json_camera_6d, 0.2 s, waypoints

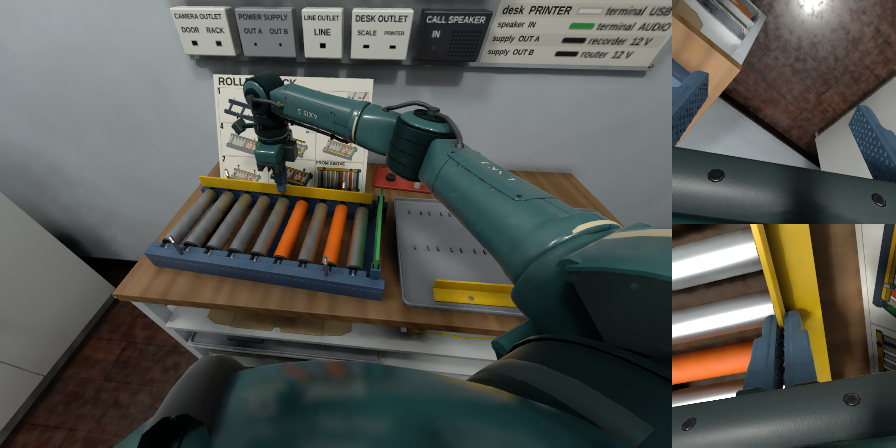R -130 -94 609, 0 71 71, 17 -70 70, 4. L -476 36 245, 0 70 71, -91 29 -29, 110. Base. Head -24 45. Camera 455, 0 -70 -71
{"right": {"position": [-0.130, -0.094, 0.609], "rotation": [-0.986, -0.119, 0.116, 0.167, -0.698, 0.696], "gripper": 0.004}, "left": {"position": [-0.476, 0.036, 0.245], "rotation": [0.409, 0.648, -0.643, -0.913, 0.291, -0.287], "gripper": 0.110}, "base": [0.000, 0.000, 0.000], "head": [-0.423, 0.788]}

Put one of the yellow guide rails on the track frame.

{"right": {"position": [-0.131, -0.087, 0.616], "rotation": [-0.987, -0.116, 0.115, 0.163, -0.702, 0.693], "gripper": 0.000}, "left": {"position": [-0.476, 0.036, 0.244], "rotation": [0.409, 0.648, -0.642, -0.912, 0.291, -0.288], "gripper": 0.110}, "base": [0.000, 0.000, 0.000], "head": [-0.424, 0.788]}
